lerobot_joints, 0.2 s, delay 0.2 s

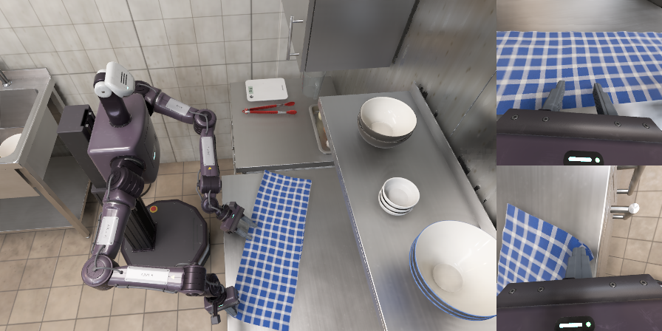R joints 118 104 -117 97 -68 -16 -18, 414 -610 880, 35 -21 -91, -93 -17 -32, 0. L joints 76 -19 -101 70 -33 -57 -56, 504 -308 882, 76 -39 -53, -45 -89 0, 46. Torso joints 670. Camera 463 -913 2172, 3 59 -81, 100 -8 -2
{"right_j1.pos": 117.9, "right_j2.pos": 103.9, "right_j3.pos": -116.6, "right_j4.pos": 96.8, "right_j5.pos": -68.4, "right_j6.pos": -15.9, "right_j7.pos": -17.8, "right_grip.pos": 0, "left_j1.pos": 76.2, "left_j2.pos": -18.8, "left_j3.pos": -101.2, "left_j4.pos": 70.2, "left_j5.pos": -33.4, "left_j6.pos": -56.5, "left_j7.pos": -55.8, "left_grip.pos": 42, "t1.pos": 670.2}

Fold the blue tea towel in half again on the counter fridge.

{"right_j1.pos": 116.7, "right_j2.pos": 103.6, "right_j3.pos": -118.1, "right_j4.pos": 96.3, "right_j5.pos": -65.5, "right_j6.pos": -15.6, "right_j7.pos": -18.1, "right_grip.pos": 0, "left_j1.pos": 75.1, "left_j2.pos": -19.8, "left_j3.pos": -103.6, "left_j4.pos": 68.2, "left_j5.pos": -31.3, "left_j6.pos": -56.2, "left_j7.pos": -55.7, "left_grip.pos": 42, "t1.pos": 670.2}
